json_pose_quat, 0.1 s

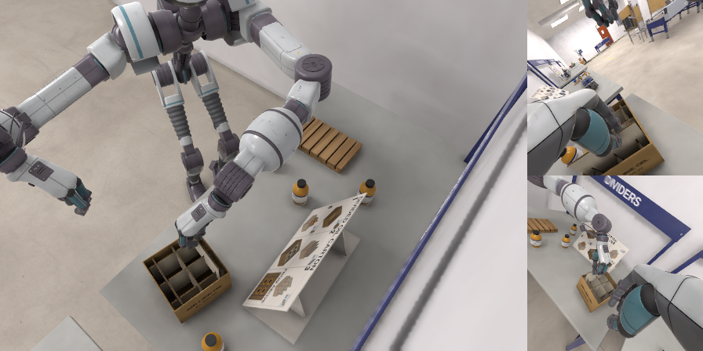R 660 -521 376, 0 -1 -100, 76 65 -1, 14, tips 22 41 153, 34 75 155, 9 75 155. L 788 -276 180, 0 -8 -100, -14 99 -8, 0, tips 22 -48 153, 33 -68 155, 8 -67 154. Base. Camera 1317 -330 1213, -51 27 -82, 46 89 1
{"right": {"position": [0.660, -0.521, 0.376], "rotation": [0.000, -0.419, -0.908, 0.005], "gripper": 0.014, "thumb": [0.022, 0.041, 0.153], "index": [0.034, 0.075, 0.155], "middle": [0.009, 0.075, 0.155]}, "left": {"position": [0.788, -0.276, 0.180], "rotation": [0.004, 0.072, -0.997, 0.041], "gripper": 0.000, "thumb": [0.022, -0.048, 0.153], "index": [0.033, -0.068, 0.155], "middle": [0.008, -0.067, 0.154]}, "base": [0.000, 0.000, 0.000]}

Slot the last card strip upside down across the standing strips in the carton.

{"left": {"position": [0.788, -0.276, 0.176], "thumb": [0.025, -0.068, 0.146], "index": [0.031, -0.058, 0.151], "middle": [0.007, -0.057, 0.149]}}
